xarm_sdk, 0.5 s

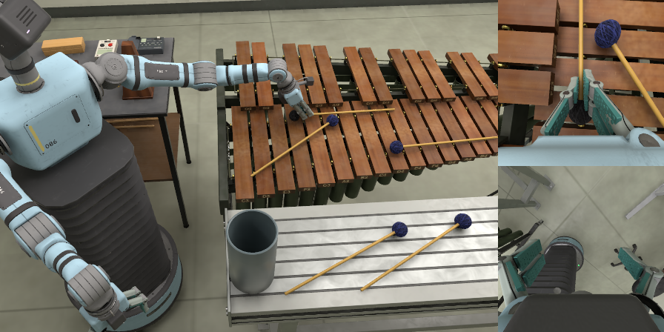R 553 -212 966, 0 0 -100, 0 -100 0, 120. L 414 717 910, 33 38 -86, 75 -66 0, 7. Camera 998 -255 1938, -43 48 -77, 75 66 0
right.set_servo_cartesian([552.7, -211.9, 965.8, 180.0, 0.1, 0.0])
right.set_gripper_position(850)
left.set_servo_cartesian([413.7, 717.2, 909.9, -180.0, -30.2, 48.8])
left.set_gripper_position(51)

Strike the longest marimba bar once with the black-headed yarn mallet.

left.set_servo_cartesian([420.9, 705.6, 960.0, -181.6, -30.3, 44.4])
left.set_gripper_position(2)
